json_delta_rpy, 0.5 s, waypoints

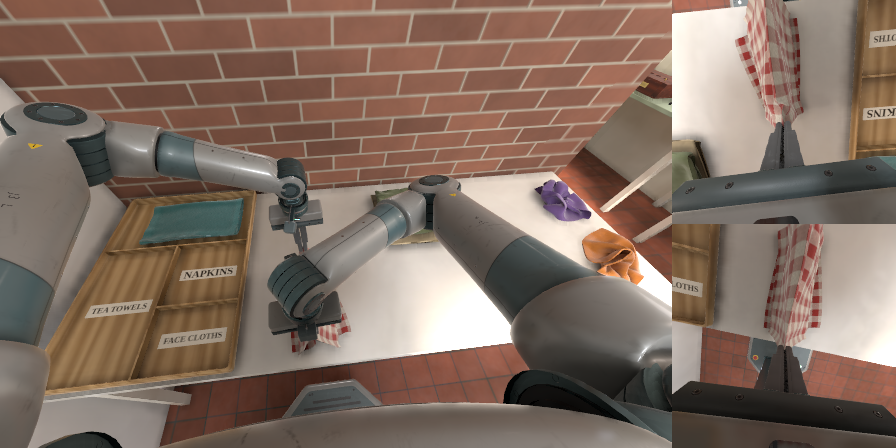R 295 30 978, 0 0 -100, 7 -100 0, 3. L 546 43 974, 0 -1 -100, -6 100 -1, 3. Base. Head -7 51. Camera 133 -9 1575, 63 -7 -78, -11 -99 0

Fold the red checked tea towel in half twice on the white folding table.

{"right": {"position": {"x": -4.0, "y": 52.8, "z": 22.0}, "rotation": {"roll": 0.0, "pitch": 0.3, "yaw": -0.2}, "grip": 0.00}, "left": {"position": {"x": -3.8, "y": 54.8, "z": 26.0}, "rotation": {"roll": 0.6, "pitch": 0.2, "yaw": -0.1}}}
